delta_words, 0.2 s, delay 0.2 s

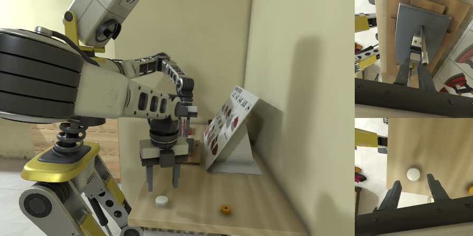R -32 302 499, -3 99 10, 96 0 28, 55. L 30 288 867, -3 97 -24, 100 1 -10, 19. Base. Camera 363, 0 24 97, 100 -2 0

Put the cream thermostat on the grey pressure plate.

R right 0 L left 1 down 10 close 18 B500500500
